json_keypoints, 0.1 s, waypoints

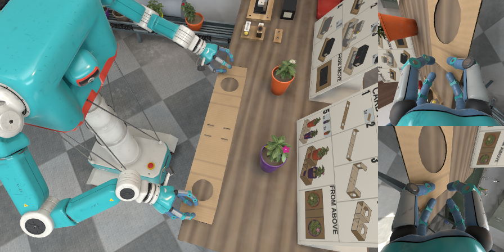R 541 -325 27, 82 0 -57, 40 -71 58, 36, tips 0 -24 123, 24 0 123, 0 25 123, -24 0 123. L 541 269 27, 82 -1 -57, -41 -70 -58, 35, tips 0 24 124, 24 0 123, 0 -24 123, -24 0 123. Base. Camera 647 -459 883, -19 43 -88, 96 26 -8
{"right": {"points": [442.1, -324.0, 95.3, 529.8, -304.8, 10.9, 552.0, -344.4, 43.4], "thumb": [0.0, -24.4, 123.0], "index": [24.4, 0.0, 122.6], "middle": [0.0, 24.8, 122.9], "ring": [-23.9, 0.0, 123.0]}, "left": {"points": [442.0, 270.0, 95.5, 529.5, 249.8, 11.4, 551.9, 288.3, 43.3], "thumb": [0.0, 23.9, 123.7], "index": [24.3, 0.0, 123.3], "middle": [0.0, -24.3, 123.3], "ring": [-24.3, 0.0, 123.2]}, "base": [0.0, 0.0, 0.000]}

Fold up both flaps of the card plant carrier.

{"right": {"points": [441.8, -325.2, 90.8, 528.9, -305.0, 5.8, 552.0, -345.7, 39.3], "thumb": [0.0, -27.1, 123.9], "index": [24.7, 0.0, 122.7], "middle": [0.0, 25.1, 123.0], "ring": [-31.0, 0.0, 124.1]}, "left": {"points": [442.4, 270.3, 92.4, 528.8, 249.1, 6.9, 552.5, 289.8, 40.3], "thumb": [0.0, 27.9, 123.7], "index": [24.6, 0.0, 123.4], "middle": [0.0, -24.6, 123.4], "ring": [-29.2, 0.0, 124.0]}, "base": [0.1, -0.1, 0.000]}
